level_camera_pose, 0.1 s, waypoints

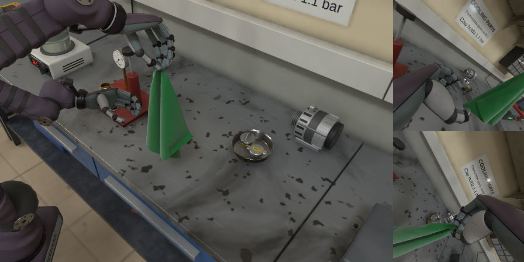R -90 423 692, 44 90 -9, 50 -16 85, 0, tips 16 36 140, 21 48 142, 4 43 141, -13 43 136, -28 45 121. L -210 661 790, 79 26 -56, -58 0 -81, 52, tips 15 -9 139, 21 -75 140, 3 -76 141, -13 -76 136, -28 -79 121. Camera 856, 0 68 73, 100 0 0
R478606423544590491550484585000t500500500i500500500m500500500r500500500l500500500 L448665448579526444442500419052t500500500i500500500m500500500r500500500l500500500

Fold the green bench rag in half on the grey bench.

R476606423544590500535483592000t501512496i498490496m500497499 L447665446576525440437501422052t500501500
